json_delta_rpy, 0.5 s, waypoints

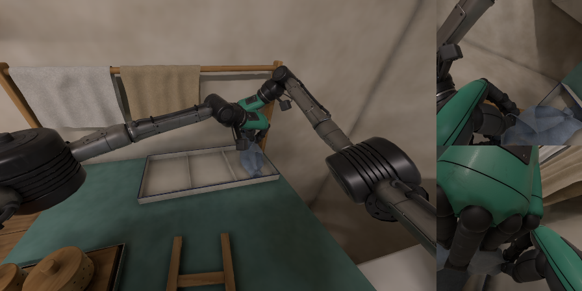R 695 -163 152, 31 -2 -95, 5 100 0, 0, tips 14 37 125, 24 48 125, 6 49 125, -10 42 58, -22 41 53. L 601 -187 152, 47 -19 -86, -13 95 -28, 0, tips 13 -40 125, 25 -49 125, 6 -53 125, -10 -43 56, -22 -42 51. Base. Head -6 26. Camera 148 -9 426, 83 -9 -54, -10 -100 1

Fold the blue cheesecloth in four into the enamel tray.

{"right": {"position": {"x": -2.5, "y": 25.4, "z": -30.0}, "rotation": {"roll": 0.6, "pitch": -0.9, "yaw": 1.7}, "thumb": {"thumb_x": 2.0, "thumb_y": 10.0, "thumb_z": -2.9}, "index": {"index_x": -1.5, "index_y": -4.1, "index_z": -1.5}, "middle": {"middle_x": -0.5, "middle_y": -3.4, "middle_z": -1.0}, "little": {"little_x": 0.3, "little_y": 0.0, "little_z": 0.1}}, "left": {"position": {"x": -6.5, "y": 35.8, "z": -30.0}, "rotation": {"roll": 0.7, "pitch": 0.4, "yaw": -0.1}, "grip": 0.01, "thumb": {"thumb_x": 3.5, "thumb_y": -18.6, "thumb_z": -7.1}, "index": {"index_x": -3.4, "index_y": 8.1, "index_z": -3.5}, "middle": {"middle_x": -0.6, "middle_y": 7.8, "middle_z": -4.1}, "ring": {"ring_x": -0.1, "ring_y": -0.2, "ring_z": -0.1}, "little": {"little_x": 0.6, "little_y": 0.7, "little_z": 0.6}}, "base": {"forward": 0.2, "left": -0.2, "turn_left": 0.0}}
